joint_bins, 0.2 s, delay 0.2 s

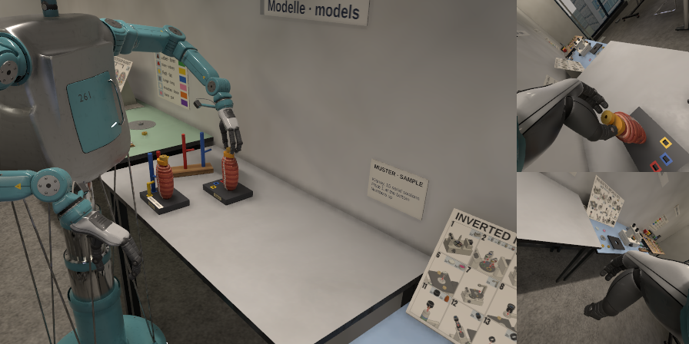R joints -17 58 -5 121 30 -53 36, 367 -370 176, 1 0 -100, 100 0 1, 65, tips 15 7 125, 21 87 126, 4 87 125. L joints 62 78 -92 106 -91 26 157, 394 343 192, 0 0 -100, -73 68 0, 38, tips 15 -20 125, 21 -74 126, 4 -73 125. Torso joints 489. Base. Camera 851 -1048 750, -22 89 -41, 97 25 0

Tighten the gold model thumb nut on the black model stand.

128 128 128 128 128 128 128 174 128 128 128 128 128 128 128 128 128 128 128 128 128 128 128 128 62 128 127 128 128 130 128 128 129 128 128 128 128 128
